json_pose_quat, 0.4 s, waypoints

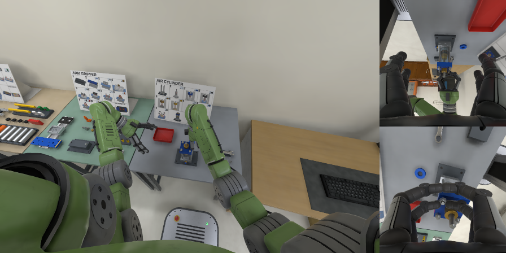R 487 41 152, 1 0 -100, -97 -26 -1, 0, tips 18 -5 128, 18 5 128, -18 12 131, -18 -12 131. L 449 281 201, 0 -65 -76, 100 0 0, 126, tips 18 74 147, 18 -74 147, -18 -74 147, -18 74 147. Base. Camera 106 13 838, 58 8 -81, 14 -99 0
{"right": {"position": [0.487, 0.041, 0.152], "rotation": [0.003, -0.793, 0.609, -0.001], "gripper": 0.000, "thumb": [0.018, -0.005, 0.128], "index": [0.018, 0.005, 0.128], "middle": [-0.018, 0.012, 0.131], "ring": [-0.018, -0.012, 0.131]}, "left": {"position": [0.449, 0.281, 0.201], "rotation": [0.242, 0.665, 0.663, -0.244], "gripper": 0.126, "thumb": [0.018, 0.074, 0.147], "index": [0.018, -0.074, 0.147], "middle": [-0.018, -0.074, 0.147], "ring": [-0.018, 0.074, 0.147]}, "base": [0.000, 0.000, 0.000]}

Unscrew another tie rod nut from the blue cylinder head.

{"right": {"position": [0.492, 0.044, 0.152], "rotation": [0.003, -0.884, 0.467, 0.000], "thumb": [0.018, 0.011, 0.115], "index": [0.018, -0.021, 0.105], "middle": [-0.018, -0.019, 0.104], "ring": [-0.018, 0.020, 0.104]}, "left": {"rotation": [0.242, 0.667, 0.662, -0.242]}}
